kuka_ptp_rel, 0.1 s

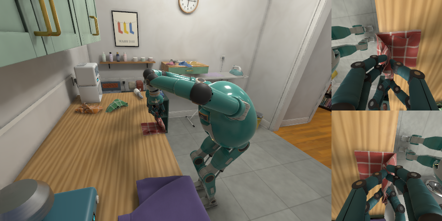R joints 122 48 -65 87 110 -100 -118, 496 -40 991, -14 11 -98, -98 -14 12, 0, tips 0 -7 145, 12 7 147, -12 4 147. L joints 139 50 -93 87 -54 85 55, 494 33 987, -14 -10 -99, 98 -14 -12, 0, tips 0 11 145, 12 -7 145, -12 -2 148. Torso joints 375. Base. Camera 666 847 1433, -24 -86 -44, -97 25 3

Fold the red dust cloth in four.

R: PTP_REL {A1 0.00, A2 0.05, A3 0.02, A4 0.00, A5 -0.01, A6 -0.01, A7 -0.05}
L: PTP_REL {A1 -0.01, A2 -0.32, A3 -0.09, A4 -0.45, A5 -0.05, A6 0.23, A7 -0.15}
